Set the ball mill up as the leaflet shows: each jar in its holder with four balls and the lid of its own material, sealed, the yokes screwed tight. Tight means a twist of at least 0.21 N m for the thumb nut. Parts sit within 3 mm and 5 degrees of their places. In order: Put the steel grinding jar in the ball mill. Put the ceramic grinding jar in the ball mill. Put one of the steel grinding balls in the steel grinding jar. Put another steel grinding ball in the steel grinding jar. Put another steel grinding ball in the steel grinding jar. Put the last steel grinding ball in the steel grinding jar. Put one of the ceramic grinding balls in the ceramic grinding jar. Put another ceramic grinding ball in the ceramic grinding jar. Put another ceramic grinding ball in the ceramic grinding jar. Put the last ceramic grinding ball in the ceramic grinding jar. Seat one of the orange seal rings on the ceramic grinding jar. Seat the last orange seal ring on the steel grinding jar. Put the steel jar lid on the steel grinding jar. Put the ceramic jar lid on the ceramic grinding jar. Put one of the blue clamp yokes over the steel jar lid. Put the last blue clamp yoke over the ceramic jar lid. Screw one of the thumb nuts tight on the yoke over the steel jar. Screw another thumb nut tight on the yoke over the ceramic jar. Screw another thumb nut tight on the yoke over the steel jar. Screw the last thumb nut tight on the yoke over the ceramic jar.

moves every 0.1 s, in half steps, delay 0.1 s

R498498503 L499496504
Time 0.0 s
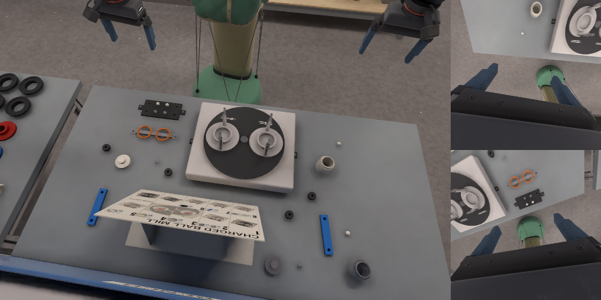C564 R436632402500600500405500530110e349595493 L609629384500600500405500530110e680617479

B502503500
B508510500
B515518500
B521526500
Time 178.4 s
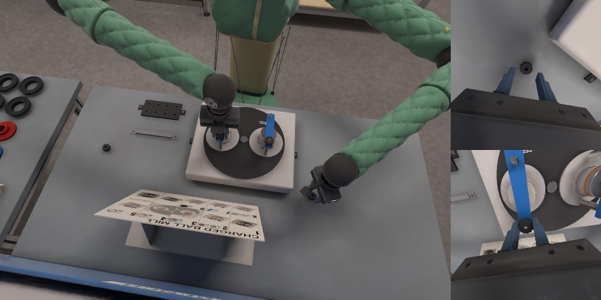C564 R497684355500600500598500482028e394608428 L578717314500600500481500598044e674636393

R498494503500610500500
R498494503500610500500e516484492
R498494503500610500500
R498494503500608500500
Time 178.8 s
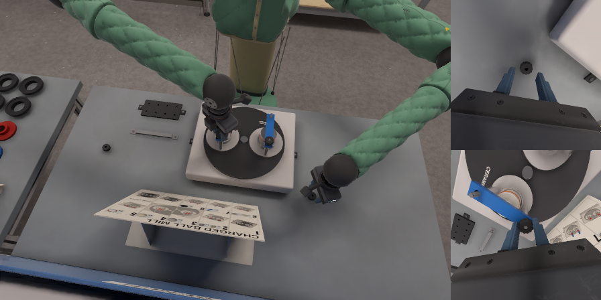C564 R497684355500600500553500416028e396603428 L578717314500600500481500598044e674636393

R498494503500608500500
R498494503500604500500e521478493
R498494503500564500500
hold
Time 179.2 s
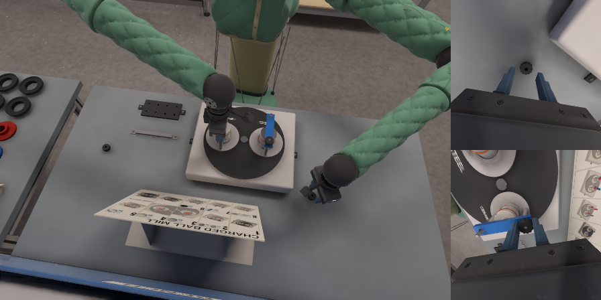C564 R497684355500600500481500402028e398597429 L578717314500600500481500598044e674636393

hold
R498494503500500500500
hold
R498494503500500500511
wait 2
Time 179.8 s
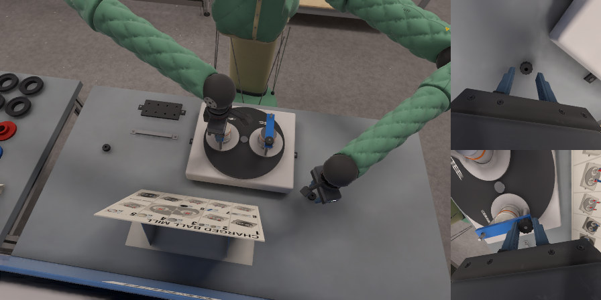C564 R497684355500600500477500403028e398596429 L578717314500600500481500598044e674636393

hold
R499498502500492500500
R499498502500454500500
R500498503500414500500
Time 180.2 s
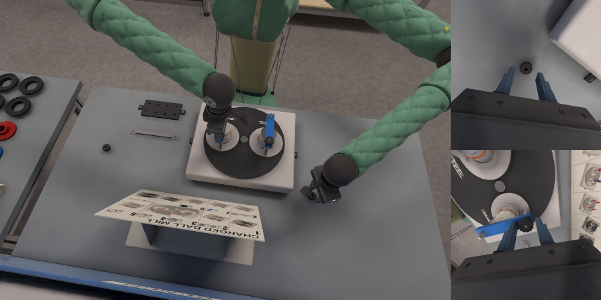C564 R496683355500600500479500402039e398596429 L578717314500600500481500598044e674636393

R500498503500396500500
R498498503500394500500
R499496502500390500500e503532490
R500496503499392502500
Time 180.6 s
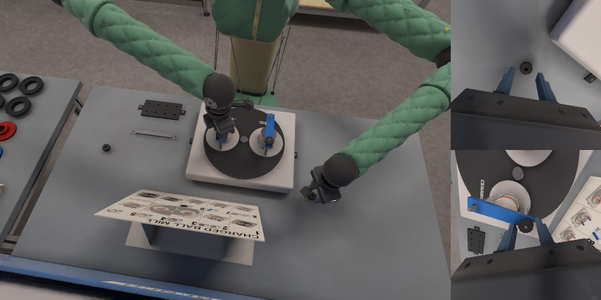C564 R496684355500600500549500413039e396602428 L578717314500600500481500598044e674636393

R502496504500394500500
R499498504500392500500
R498498503498390499500e500530490
R498498503498390499500
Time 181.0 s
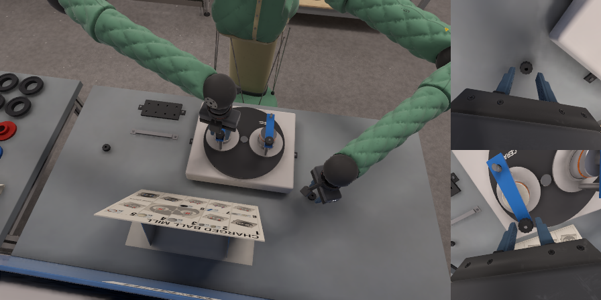C564 R497683355500600500597500475039e395607428 L578717314500600500481500598044e674636393

R498496503500392500500
R499498502500392500500
R499498502500392500500e506524489
R499498502500392500500
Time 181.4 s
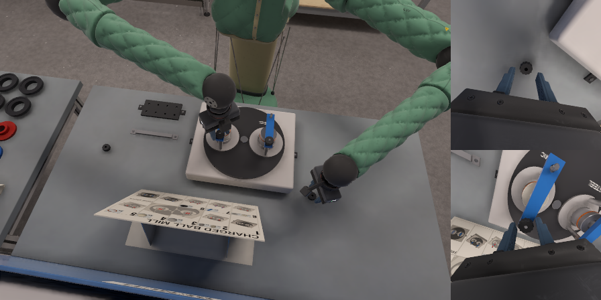C564 R497683355500600500584500554039e394612428 L578717314500600500481500598044e674636393

R499496504500392500500
R499498504500390500500
R499496502500392500500e506522492
R499496502500392500500
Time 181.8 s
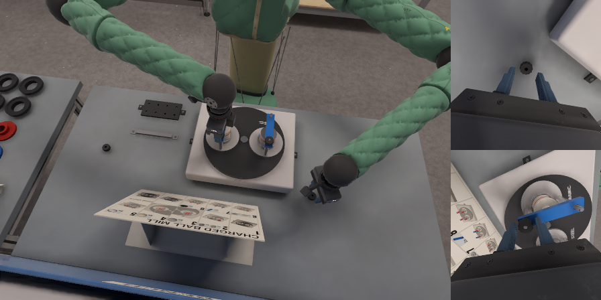C564 R497684355500600500518500598039e393615427 L578717314500600500481500598044e674636393

R499496502500392500500
R499498502500390500500e506520492
R499498504500392500500
R499496504500392500500
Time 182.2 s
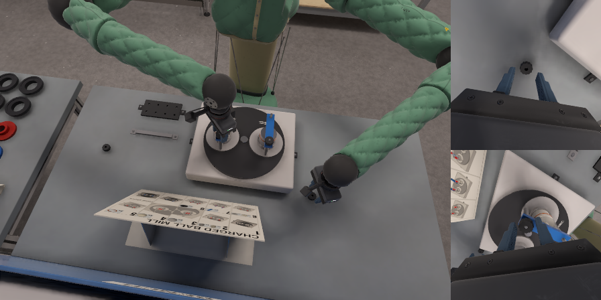C564 R496683355500600500441500581039e393618427 L578717314500600500481500598044e674636393

R500496503500392500500e506520492
R499498502500392500500
R499498502500394500500
R498498503500400500500e506518492
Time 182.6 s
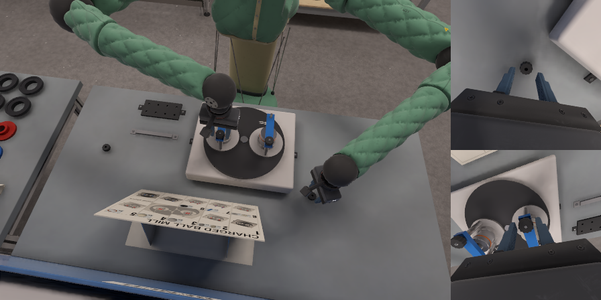C564 R497683355500600500401500512039e392621427 L578717314500600500481500598044e674636393

R499498504500438500500
R500496503500476500500
hold
hold
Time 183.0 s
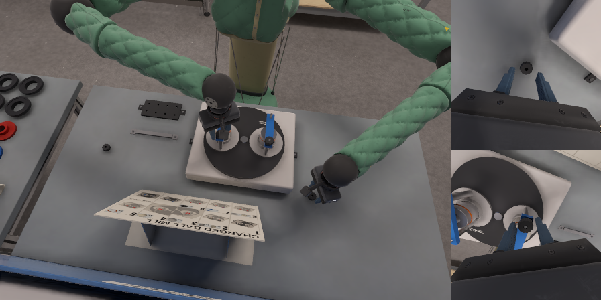C564 R497683355500600500407500464039e392622427 L578717314500600500481500598044e674636393

R498498503500500500461
hold
hold
hold
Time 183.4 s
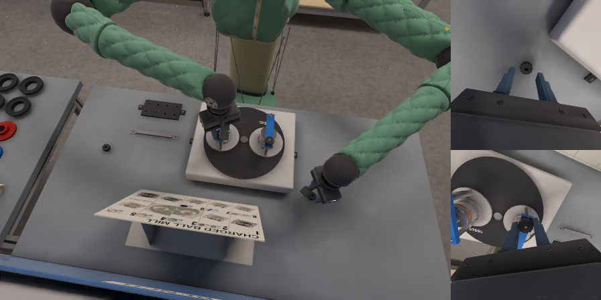C564 R497683355500600500407500464029e392622427 L578717314500600500481500598044e674636393

R498496503500508500500
R498496503500546500500
R498496503500586500500
R498496503500604500500e509494495
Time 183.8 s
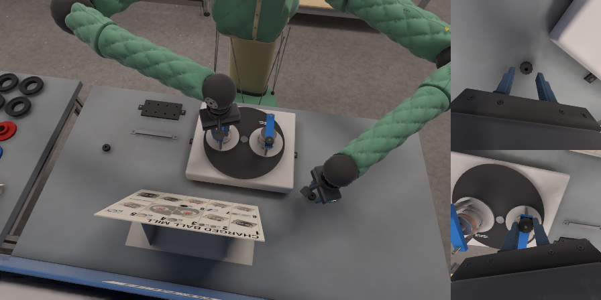C564 R497683355500600500401500486029e392622427 L578717314500600500481500598044e674636393

R498496503500612500500
R498496503500610500500
R498496503500608500500
R498496503500608500500e511490493
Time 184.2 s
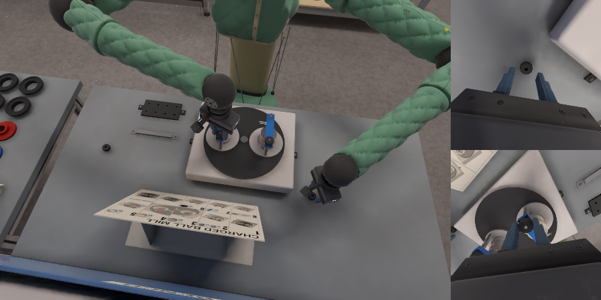C564 R497684355500600500422500562029e392620427 L578717314500600500481500598044e674636393

R498496503500610500500
R498496503500610500500
R498496503500612500500
R498496503500610500500e512490494
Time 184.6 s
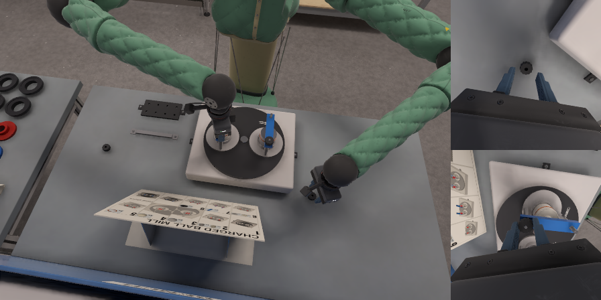C564 R497684355500600500491500600029e393617427 L578717314500600500481500598044e674636393

R498496503500610500500
R498496503500612500500
R498496503500610500500
R498496503500606500500e513488493
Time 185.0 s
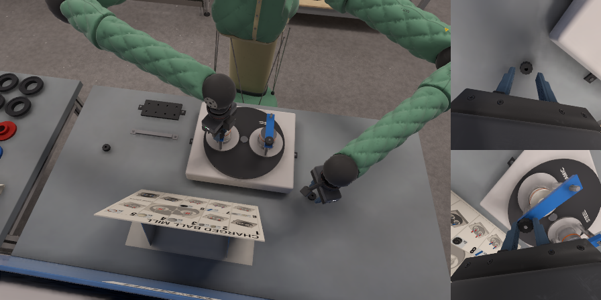C564 R497684355500600500568500573029e393613428 L578717314500600500481500598044e674636393

R498496503500608500500
R498496503500606500500
R498496503500608500500
R498496503500608500500e516484492
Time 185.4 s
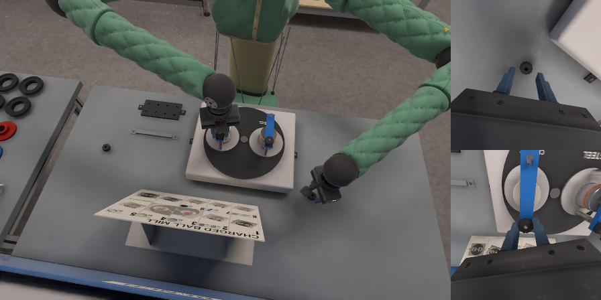C564 R497684355500600500600500502029e394609428 L578717314500600500481500598044e674636393

R498496503500610500500
R498496503500608500500
R498494503500608500500
R498494503500608500500e516482492
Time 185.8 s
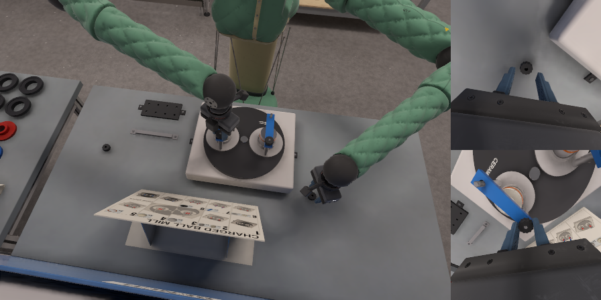C564 R497684355500600500570500428029e395604428 L578717314500600500481500598044e674636393

R498494503500610500500
R498494503500608500500
R498494503500602500500
R498494503500564500500
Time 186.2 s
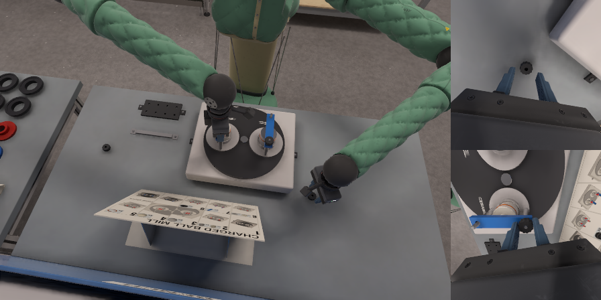C564 R497684355500600500496500400029e397599429 L578717314500600500481500598044e674636393

R498494503500522500500
hold
hold
R498494503500500500510
hold
